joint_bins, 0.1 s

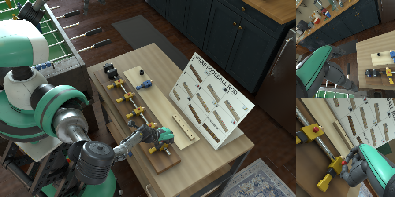R joints 56 122 -86 134 25 -30 65, 315 -497 846, 1 -25 -97, 99 -14 5, 0, tips 19 36 105, 19 55 107, 7 45 62, -10 43 56, -22 42 51. L joints 113 21 -53 86 65 -115 53, 509 65 1270, 0 0 -100, -100 0 0, 96, tips 15 12 123, 21 -106 124, 4 -106 125, -13 -107 122, -28 -104 102. Torso joints 233. Base. Camera -204 -790 1890, 51 39 -77, 60 -80 0

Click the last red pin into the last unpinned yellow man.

126 130 132 129 132 129 126 0 128 128 128 128 128 128 128 128 128 128 128 128 128 128 128 128 128 128 128 128 128 128 255 128 128 128 128 128 128 128 128 128 128 128 128 128 128 128 128 128 128 128
